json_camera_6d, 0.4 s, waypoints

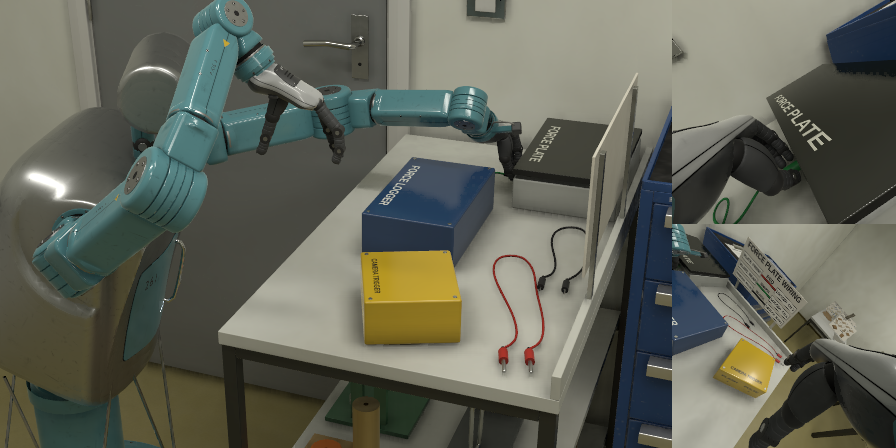R -55 -112 1692, 2 90 43, 98 8 -20, 96, tips 15 -12 123, 21 106 124, 4 106 125. L 357 -107 2253, 30 85 44, -37 53 -76, 14, tips 17 -33 124, 21 -62 125, 4 -62 126. Base. Camera 929, -2 -90 -43
{"right": {"position": [-0.055, -0.112, 1.692], "rotation": [0.219, -0.425, 0.878, 0.976, 0.081, -0.204], "gripper": 0.096, "thumb": [0.015, -0.012, 0.123], "index": [0.021, 0.106, 0.124], "middle": [0.004, 0.106, 0.125]}, "left": {"position": [0.357, -0.107, 2.253], "rotation": [0.880, -0.068, -0.471, -0.368, 0.530, -0.764], "gripper": 0.014, "thumb": [0.017, -0.033, 0.124], "index": [0.021, -0.062, 0.125], "middle": [0.004, -0.062, 0.126]}, "base": [0.000, 0.000, 0.000]}

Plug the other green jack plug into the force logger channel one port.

{"right": {"position": [-0.055, -0.112, 1.692], "rotation": [0.219, -0.426, 0.878, 0.976, 0.081, -0.204], "gripper": 0.096, "thumb": [0.015, -0.012, 0.123], "index": [0.021, 0.106, 0.124], "middle": [0.004, 0.106, 0.125]}, "left": {"position": [0.345, -0.156, 2.236], "rotation": [0.880, -0.069, -0.470, -0.367, 0.530, -0.764], "gripper": 0.055, "thumb": [0.015, -0.010, 0.124], "index": [0.021, -0.085, 0.125], "middle": [0.004, -0.082, 0.125]}, "base": [0.000, 0.000, 0.000]}
